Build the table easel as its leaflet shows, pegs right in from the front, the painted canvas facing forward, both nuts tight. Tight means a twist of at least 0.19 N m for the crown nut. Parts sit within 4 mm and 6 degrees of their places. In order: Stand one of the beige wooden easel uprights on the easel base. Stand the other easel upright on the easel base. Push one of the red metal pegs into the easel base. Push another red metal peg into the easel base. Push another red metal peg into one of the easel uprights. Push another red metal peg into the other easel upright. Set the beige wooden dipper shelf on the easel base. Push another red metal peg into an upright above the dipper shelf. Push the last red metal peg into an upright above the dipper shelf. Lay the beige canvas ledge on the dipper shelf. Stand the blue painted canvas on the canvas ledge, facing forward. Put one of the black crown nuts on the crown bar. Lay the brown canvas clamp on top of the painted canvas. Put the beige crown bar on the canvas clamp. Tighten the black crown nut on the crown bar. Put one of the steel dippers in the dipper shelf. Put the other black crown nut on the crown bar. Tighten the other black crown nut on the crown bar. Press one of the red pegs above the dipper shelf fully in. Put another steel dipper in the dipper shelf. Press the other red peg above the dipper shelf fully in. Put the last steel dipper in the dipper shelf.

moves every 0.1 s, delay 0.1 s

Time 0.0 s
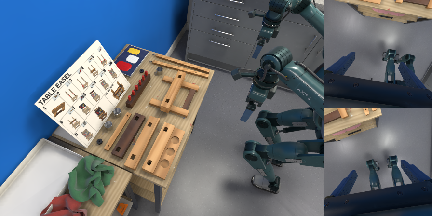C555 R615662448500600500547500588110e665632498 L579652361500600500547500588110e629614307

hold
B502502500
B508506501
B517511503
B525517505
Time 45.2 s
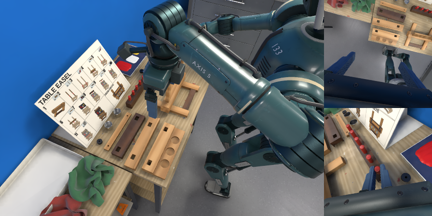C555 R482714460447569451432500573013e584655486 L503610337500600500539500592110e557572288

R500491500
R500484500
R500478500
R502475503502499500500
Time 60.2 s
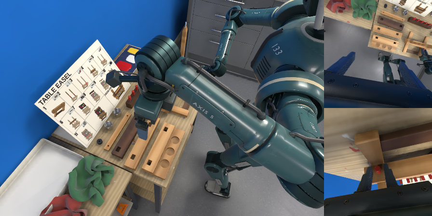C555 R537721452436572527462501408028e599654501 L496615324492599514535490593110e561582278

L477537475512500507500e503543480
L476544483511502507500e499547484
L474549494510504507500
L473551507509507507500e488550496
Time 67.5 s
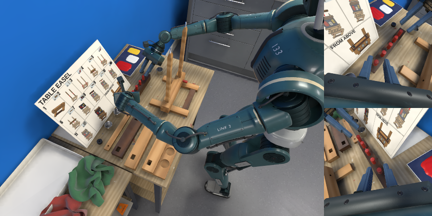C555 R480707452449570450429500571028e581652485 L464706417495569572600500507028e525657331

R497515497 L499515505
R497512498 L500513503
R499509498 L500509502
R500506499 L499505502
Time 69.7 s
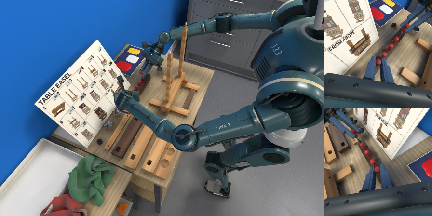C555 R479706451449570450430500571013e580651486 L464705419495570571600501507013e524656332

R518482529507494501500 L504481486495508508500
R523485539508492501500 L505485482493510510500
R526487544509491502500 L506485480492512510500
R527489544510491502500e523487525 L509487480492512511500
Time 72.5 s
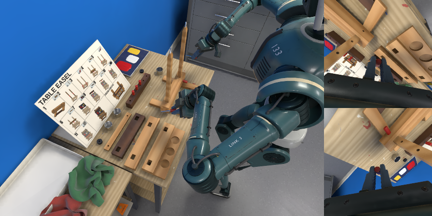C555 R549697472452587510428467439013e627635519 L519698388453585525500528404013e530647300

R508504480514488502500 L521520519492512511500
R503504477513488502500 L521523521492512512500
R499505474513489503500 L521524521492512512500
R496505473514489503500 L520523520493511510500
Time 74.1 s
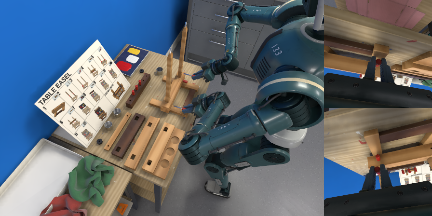C555 R547707448436572527462501407013e600651504 L533721405435572526463500407013e531666327

R499500500
R498500500 L498499500
R497500500501500501500 L497499501500500501500
R497500501 L497499501
R497500501 L497500502
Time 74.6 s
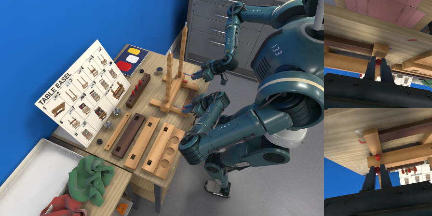C555 R546707448435571527462501407013e600651504 L532721405435571526463500407013e530666327

R497499502 L497500502
R497499502e498495501 L497500502
R497500501 L497500501
R497501500
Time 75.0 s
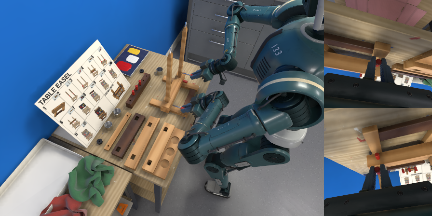C555 R545707449435571527462501407013e599650504 L531721406435571526463500407013e530665327

R498501500 L498500500
R498500500 L498500501
R498500501 L498500501
R498500501 L498500501
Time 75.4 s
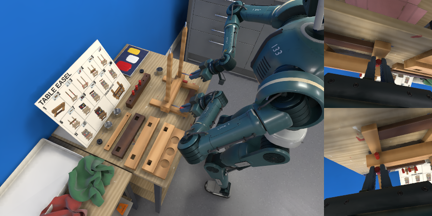C555 R543707449435571527462501407013e599649504 L530721406435571526463500407013e530665327

R498500501 L498500501
R498500501 L498500501
R498500501 L498499501
R499500502 L498499501
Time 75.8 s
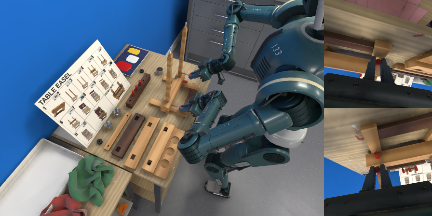C555 R543707449435571527462501407013e599649504 L529721406435571526463500407013e530665327

R499500501 L498499501
hold
R499500500
L499500500
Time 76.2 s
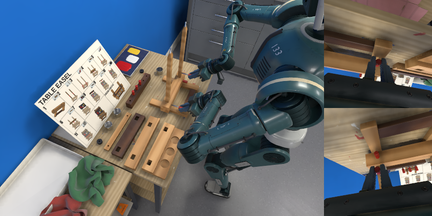C555 R542707450435571527462501407013e599649504 L529721406435572526463500407013e530664328

hold
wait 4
L499499500
R499500500 L498500501
R497500501 L497500501
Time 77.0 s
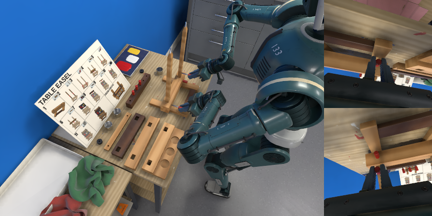C555 R542707450435571527462501407013e599649504 L529721406435571526463500407013e530664327

R496500502 L497500501
R496500502 L496500501
R495500502 L496500502
R495500502 L496500502
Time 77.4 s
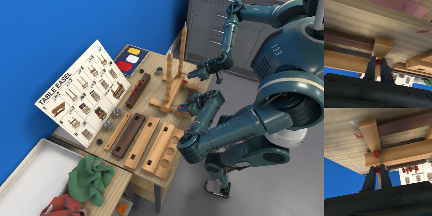C555 R541707450435571527463501407013e599648504 L527721407435571526463500407013e529664327

R495500501 L496500502
R495500501 L496500502
R495500501 L495500502
R496500502 L495500502
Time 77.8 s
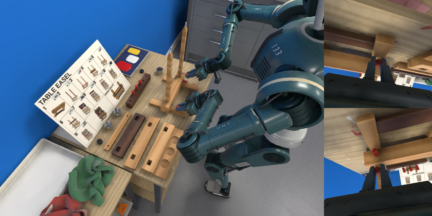C555 R538707451435571527462501407013e598648504 L525721408435571526463500407013e529663328

R496500502 L495500502
R496500502 L495500502
R496500502 L496500502
R496500502 L496500502
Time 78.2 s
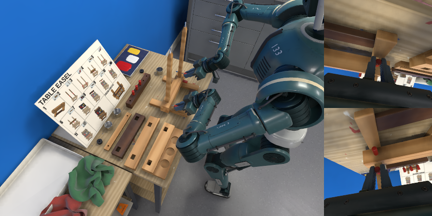C555 R536707452435571527462501407013e598647504 L523721409435571526463500407013e528663328

R495500502 L496500502
R495500501 L496500502
R495499501 L496500502e497496502
R496499501 L496500502
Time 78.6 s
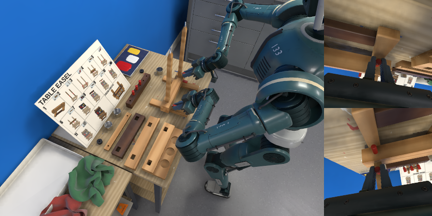C555 R535707452435571527462501407013e598647504 L521721409435571526463500407013e528662328

R497500501 L497500501
L498500501
R498500500 L498500501
hold
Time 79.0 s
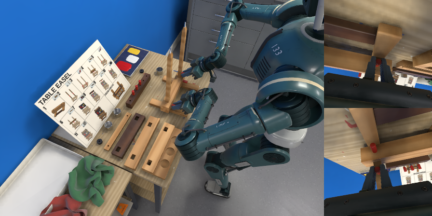C555 R533707453435571527462501407013e597647504 L520721410435571526463500407013e527661329

R499500500
hold
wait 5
R499500500500499500515 L499500501500500500515
hold
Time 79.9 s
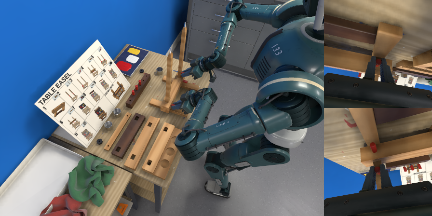C555 R533707453435571527462501407013e597647504 L520721410435571526463500407013e527661329

R500500500500500500500
L501501499
hold
hold
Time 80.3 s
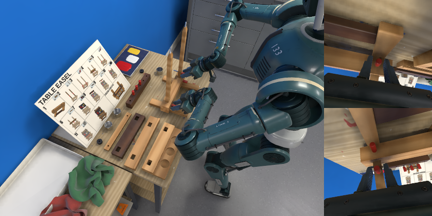C555 R533707453435571527463501407028e597647504 L520721410435571526463500407028e527661329

L500500500
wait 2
R503498499 L502497499
R507495498499500500500 L505494497501500500500
R512492498498501500500 L509489493501499499500
R517489501497503499500 L511485489502498498500
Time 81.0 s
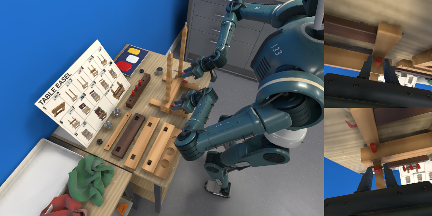C555 R534706452435571526463501407028e598646505 L521720410435571526463500407028e527661328

R519490507494506499500 L508482485504495495500
R520493512491508498500 L503481480505492492500
R520496517488510497500 L498480477506490490500
R518497521487511497500 L495480476507489489500
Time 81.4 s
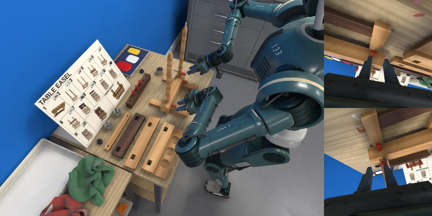C555 R542702455438575525456493411028e604645509 L524712403439575526470508405028e527659321

R517497523486511497500 L493479476508488489500
R516496522486511497500 L492479477508488489500
R511495523486512496500 L490482480508489489500
R504494524486512496500 L487486485508489489500
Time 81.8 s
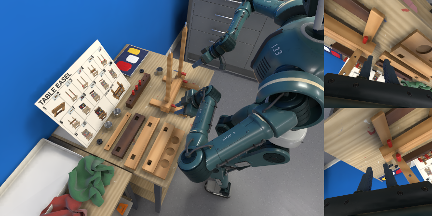C555 R550701464446582518441478422028e619640516 L521703393447581525489522403028e529651307

R496492525486511497500 L483491491507488488500
R491491524487511497500 L479494496507488488500
R489491524487511497500 L478495498508489489500
R489491525486512497500 L478496498508489489500
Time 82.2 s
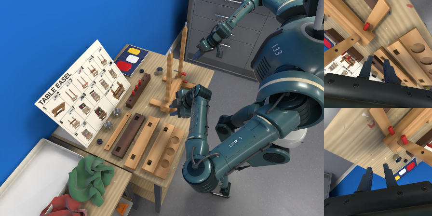C555 R549697475453588509427467440028e629634519 L514699388457587526511534406028e530645299

R489491526486512497500 L478496499508489489500
R489490526486511497500 L477496499508489489500
R489490524486511497500 L477496499508488489500
R489491523487511497500 L478496500508488489500
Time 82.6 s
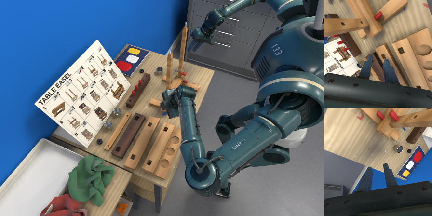C555 R544693486458591498417460461028e633630520 L505697388468589531532541415028e531642296

R490492522487511497500e500494501 L478496500508489489500
R491492521488510497500 L478495501508489489500e498496501
R493493516492507498500 L478496502508489489500
R495496510495504499500 L479498505508489489500
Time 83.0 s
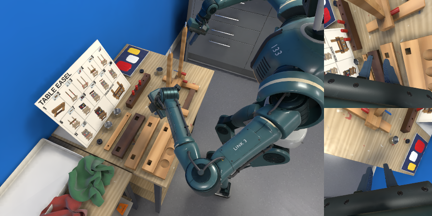C555 R540689495460591487410459483028e634628521 L495695388477590537553543427028e531641296

R498499505497502499500 L481500507507488488500
L482500509507488489500
L482501510508489489500
L482502511508489489500
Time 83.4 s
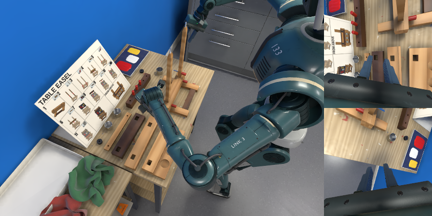C555 R539688498461591484409459489028e633628521 L486694391485589544572540443028e529642300

L482502511508489489500
L482502511508488489500
L483502511508488489500
L483501511508489489500
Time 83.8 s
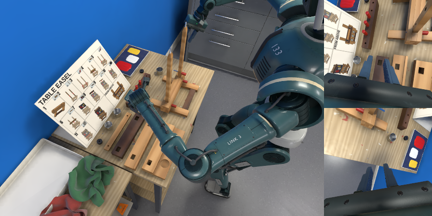C555 R539688498461591484409459489028e633628521 L477695396493584554588530464028e526646307

L483501513508489489500
L484503516508488489500
L488506524507488489500
L492509533507489489500
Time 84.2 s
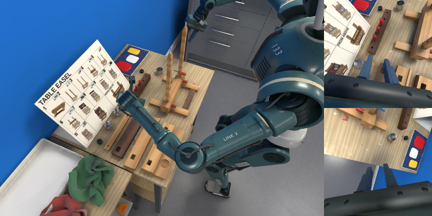C555 R539688498461591484409459489028e633628521 L470696402497578562597518483028e524650316

L495511541508489490500e495509533
L498512544507489491500
L499512538505491492500
L499512527504494495500
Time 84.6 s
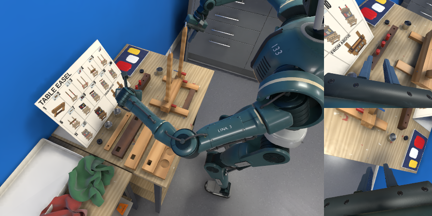C555 R539688498461591484409459489028e633628521 L468701420498571570600503500028e523654331

L499510515502497498500
L500507506501499499500
L500503502
hold
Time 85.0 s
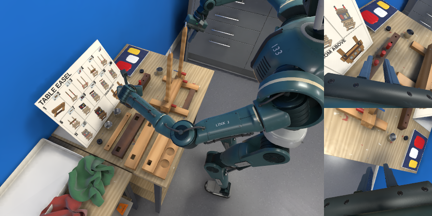C555 R539688498461591484409459489028e633628521 L468705426498569572600499504028e524656335

hold
L500503501
L500507502
L500513503
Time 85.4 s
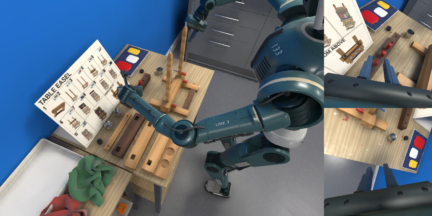C555 R539688498461591484409459489028e633628521 L468706426498569572600499504028e524656336

L500516503500500501500
L500516504
L500513504
L500509503
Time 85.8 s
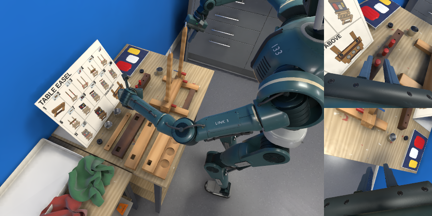C555 R539688498461591484409459489028e633628521 L468713428497569572600500503028e525659340

L499505501
hold
hold
L500500500500500500472
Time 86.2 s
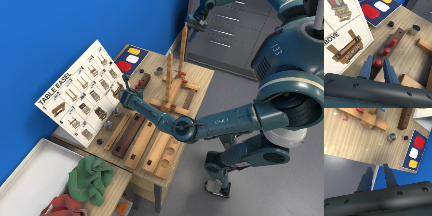C555 R539688498461591484409459489028e633628521 L468714428497569572600500504028e525659341

hold
hold
hold
hold
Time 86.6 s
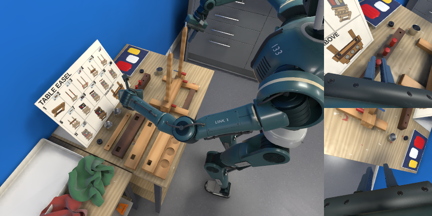C555 R539688498461591484409459489028e633628521 L468714428497569572600500504013e525659341

hold
L500497499
L500492499
L499484500
L499477500
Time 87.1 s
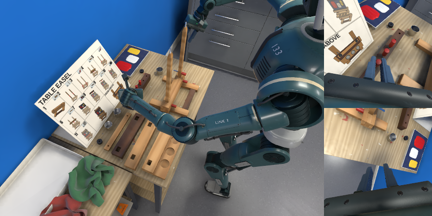C555 R539688498461591484409459489028e633628521 L468712428497569572600500504013e525659340

L499474496499501501500
L500473491498503502500e493486484
L499476482496506505500e493485480
L499481475495508508500e496487477
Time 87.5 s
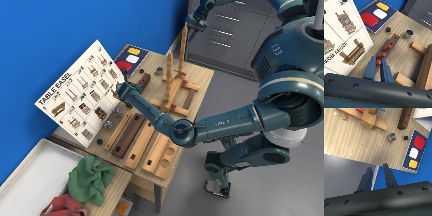C555 R539688498461591484409459489028e633628521 L467701425497571571600503501013e523654335

L499485469493510510500
L500486466492512510500
L503488467492512511500
L507491471492512511500
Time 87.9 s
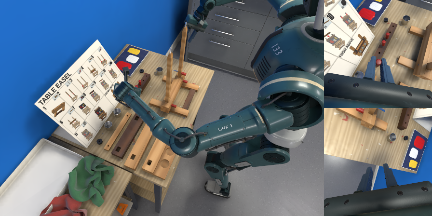C555 R539688498461591484409459489028e633628521 L468693410496578562596519482013e522648321

L513495476492512511500
L518498480492512511500
L521500481492512511500
L521499482492512511500
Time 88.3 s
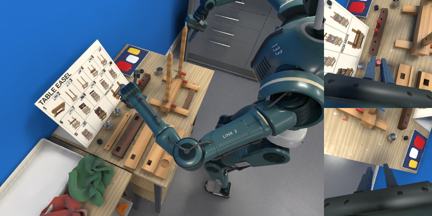C555 R539688498461591484409459489028e633628521 L474692401493584554589530465013e523645313

L521500483492512511500
L521501483492511511500
L521501482492511511500e507490480
L522501482492512511500
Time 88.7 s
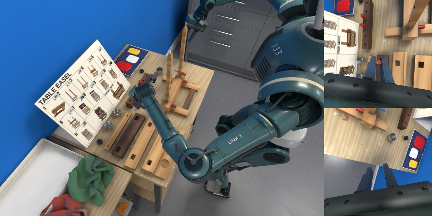C555 R539688498461591484409459489028e633628521 L483692394487588545575539446013e527643304

L521500485492512511500
L521501489492512511500
L522503494492512511500
L523504498492512511500
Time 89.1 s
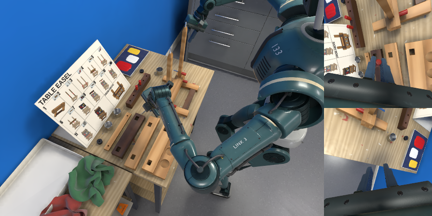C555 R539688498461591484409459489028e633628521 L492692388479590538556543429013e530639297

L523505499492511511500
L523505499492511511500
L523505499492512511500
L523504499492512511500
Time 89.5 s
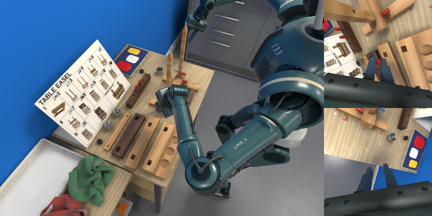C555 R539688498461591484409459489028e633628521 L503694387469590531535541416013e531640296

L522504500492512511500
L522504501492512511500
L522504501492511511500
L522504501492511511500
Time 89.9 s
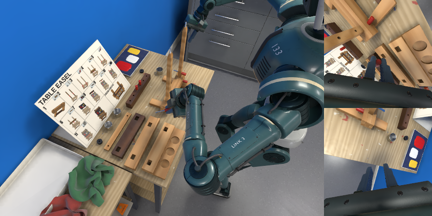C555 R539688498461591484409459489028e633628521 L514696387458587527510533406013e530643298

L521505504492512511500
L521505508492512511500
L520505514492511512500
L519506519492511512500
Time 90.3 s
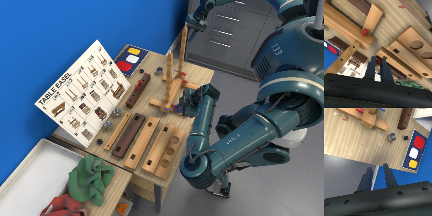C555 R539688498461591484409459489028e633628521 L522698390449583525491523403013e529646303

L517507522492512511500
L516506523492512511500e492512539
L515507522493511511500
L513508519494509509500
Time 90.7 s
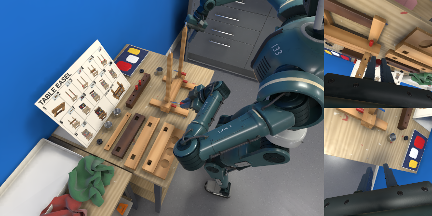C555 R539688498461591484409459489028e633628521 L530701400439575525469507405013e525654322

L509511513496507506500
L503513509497504504500
L497512506
L494508503
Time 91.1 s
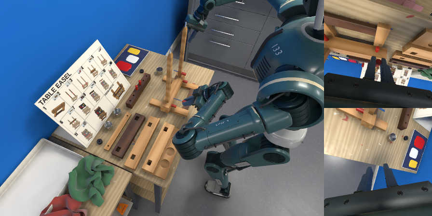C555 R539688498461591484409459489028e633628521 L532706405435572526463500407013e525657328

L494504502
L496501502
L498499501
hold
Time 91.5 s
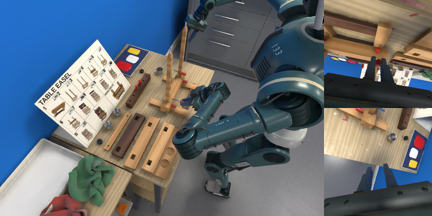C555 R539688498461591484409459489028e633628521 L530707406436572526463500407013e525657328

hold
hold
L499501501
L498501502
L498501502
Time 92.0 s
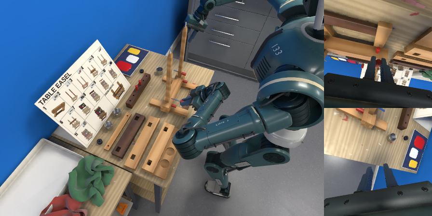C555 R539688498461591484409459489028e633628521 L529707406436572526463500407013e525657328

L498500502
L497500502
L497500502
L497500501
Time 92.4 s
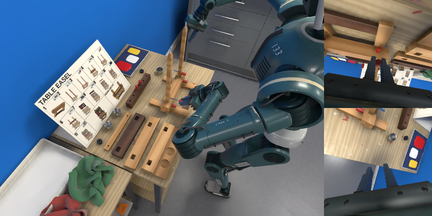C555 R539688498461591484409459489028e633628521 L528708407436572526463500407013e525657329

L498499501
L498499501
L498500501
L498500501
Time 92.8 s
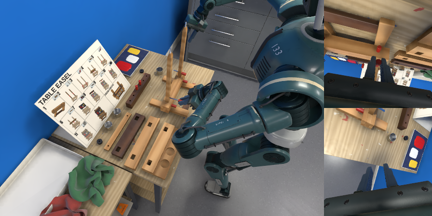C555 R539688498461591484409459489028e633628521 L527707407436572526463500407013e525656329

L497500501
L497500501
L497501501
L496501501
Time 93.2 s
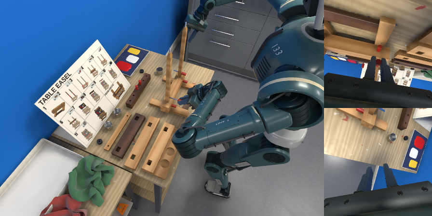C555 R539688498461591484409459489028e633628521 L527707407436572526463500407013e524656329

L500500500
hold
hold
hold
hold
